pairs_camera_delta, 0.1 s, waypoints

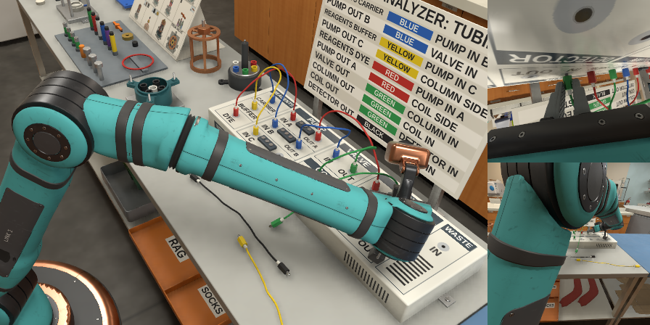R 311 76 964, 28 -14 95, -95 -21 25, 14. Camera 769, 0 -76 -65

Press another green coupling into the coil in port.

position x=+0 y=+8 z=+6 rotation rx=-0.6 ry=-0.3 rz=+0.4 grip=-14
